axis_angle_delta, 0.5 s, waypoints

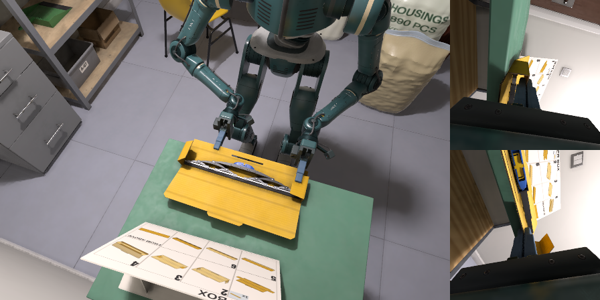R 454 -119 1, 100 1 0, 0 0 100, 1. L 500 178 33, 100 0 0, 0 0 100, 1. Base. Camera 906 110 871, -45 -20 -87, -34 94 -4

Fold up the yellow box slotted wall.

right position: 0.0 0.0 -0.1; rotation: -0.46 0.82 -0.34 0.1; gripper: 0.0
left position: -0.1 0.0 0.2; gripper: 1.4
base: 0.0 0.0 0.0
